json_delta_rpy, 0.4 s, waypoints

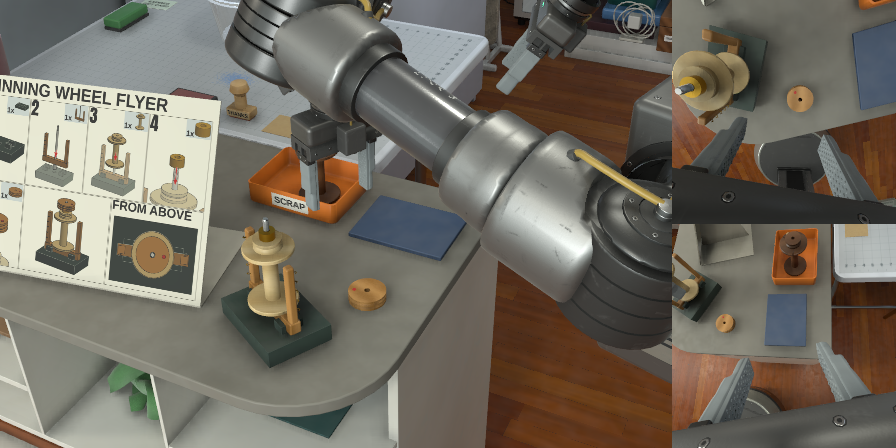R 507 -207 289, 47 28 -84, 50 -86 0, 66. L 574 74 204, 0 0 -100, -21 -98 0, 74. Camera -179 813 898, 59 -57 -58, -72 -70 -4

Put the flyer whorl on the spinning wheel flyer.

{"right": {"position": {"x": 0.6, "y": 0.4, "z": -0.2}}, "left": {"position": {"x": -13.8, "y": -34.8, "z": -158.1}, "rotation": {"roll": -0.2, "pitch": -0.1, "yaw": 9.1}}}
